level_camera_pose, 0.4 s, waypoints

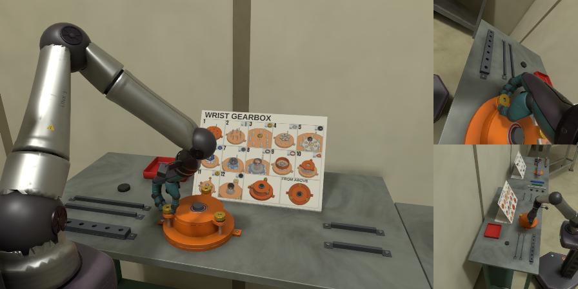R -142 499 808, 0 100 0, -80 0 60, 21, tips 15 28 124, 24 64 125, 6 64 125, -10 41 60, -21 40 54. Base. Camera 586, -1 36 93, 100 1 0
R464625452500600500420500560021t500500500i500500500m500500500r500500500l500500500 B500500500

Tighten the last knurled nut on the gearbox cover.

R465625452500600501503499600007t500505499i500498499m500498499r500500498l500501498
